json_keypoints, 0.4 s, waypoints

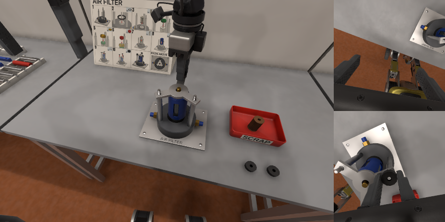R 470 -9 183, 0 0 -100, 95 -30 0, 29. L 331 229 314, 0 0 -100, 0 -100 0, 110. Base. Head 5 50. Camera 116 7 427, 64 6 -77, 9 -100 0
{"right": {"points": [470.4, -8.7, 302.6, 446.6, -1.3, 182.7, 493.4, -15.9, 182.5]}, "left": {"points": [331.1, 229.5, 433.8, 331.1, 164.4, 313.8, 331.1, 294.4, 313.7]}, "base": [0.0, 0.0, 0.000], "head": [0.086, 0.873]}

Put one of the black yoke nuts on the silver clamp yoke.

{"right": {"points": [470.7, -9.0, 302.6, 438.9, 0.6, 182.8, 501.3, -17.8, 182.4]}, "left": {"points": [331.3, 229.6, 433.6, 331.2, 164.5, 313.7, 331.3, 294.5, 313.5]}, "base": [0.0, 0.0, -0.001], "head": [0.086, 0.871]}
